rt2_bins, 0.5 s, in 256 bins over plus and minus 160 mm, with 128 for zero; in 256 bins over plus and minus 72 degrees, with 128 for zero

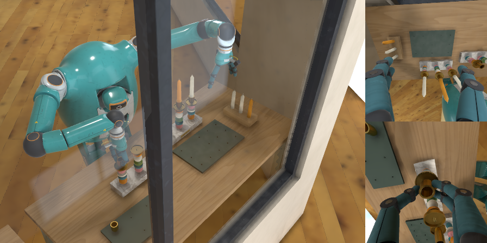R 373 -155 181, 0 0 -100, -100 7 0, 21, tips 0 -19 146, 12 19 147, -12 18 146. L 445 367 394, 0 0 -100, 0 -100 0, 126, tips 0 75 145, 12 -74 147, -12 -74 147. Base. Camera 1395 -741 1432, -55 50 -67, 67 74 1

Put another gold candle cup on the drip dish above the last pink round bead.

0 128 127 129 128 128 49 242 128 128 128 128 128 128 128 128 128 128 128 128 128 128 128 0 128 128 128 128 128 128 128 128 128 128 128 128
